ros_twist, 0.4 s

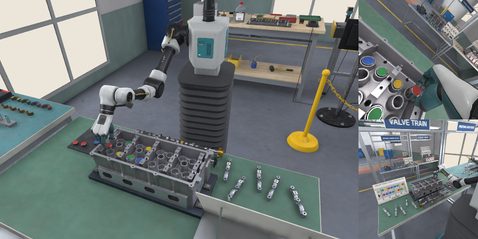R 653 -320 160, 1 0 -100, 100 -5 1, 12, tips 15 27 124, 15 64 125, 7 45 63, -10 42 56, -22 42 51. Base. Camera 1360 218 853, -79 -23 -57, -27 96 -3

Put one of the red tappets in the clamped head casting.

twist: {linear: {x: 0.002, y: 0.000, z: -0.047}, angular: {x: 0.00, y: 0.00, z: 0.00}}
gripper: {position: 0.000}
thumb: {thumb_x: 0.000, thumb_y: 0.000, thumb_z: 0.000}
index: {index_x: 0.000, index_y: 0.000, index_z: 0.000}
middle: {middle_x: 0.000, middle_y: 0.000, middle_z: 0.000}
ring: {ring_x: 0.000, ring_y: 0.000, ring_z: 0.000}
little: {little_x: 0.000, little_y: 0.000, little_z: 0.000}
cmd_vel: {linear: {x: 0.000, y: 0.000}, angular: {z: 0.000}}
